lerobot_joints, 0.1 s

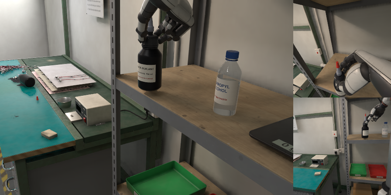R joints -63 -9 106 18 42 3, 207 578 513, -43 44 -79, 69 72 2, 36, tips 20 37 176, 34 94 178, 9 94 177, -14 61 79, -31 59 72. Torso joints 530. Camera 368 -183 625, -20 91 -36, 97 23 3
{"j1.pos": -63.4, "j2.pos": -8.7, "j3.pos": 105.8, "j4.pos": 18.1, "j5.pos": 42.3, "j6.pos": 3.0, "grip.pos": 26, "thumb_x.pos": 20.5, "thumb_y.pos": 37.1, "thumb_z.pos": 176.3, "index_x.pos": 34.1, "index_y.pos": 94.1, "index_z.pos": 178.3, "middle_x.pos": 8.9, "middle_y.pos": 94.4, "middle_z.pos": 177.3, "ring_x.pos": -14.3, "ring_y.pos": 61.3, "ring_z.pos": 79.3, "little_x.pos": -31.3, "little_y.pos": 59.4, "little_z.pos": 71.8, "t1.pos": 530.0}

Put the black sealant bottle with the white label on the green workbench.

{"j1.pos": -64.0, "j2.pos": -11.4, "j3.pos": 109.1, "j4.pos": 24.5, "j5.pos": 47.3, "j6.pos": -9.4, "grip.pos": 15, "thumb_x.pos": 24.6, "thumb_y.pos": 63.2, "thumb_z.pos": 169.2, "index_x.pos": 31.7, "index_y.pos": 79.4, "index_z.pos": 174.2, "middle_x.pos": 8.6, "middle_y.pos": 83.6, "middle_z.pos": 173.5, "ring_x.pos": -14.7, "ring_y.pos": 61.0, "ring_z.pos": 79.4, "little_x.pos": -30.7, "little_y.pos": 59.4, "little_z.pos": 71.9, "t1.pos": 530.1}
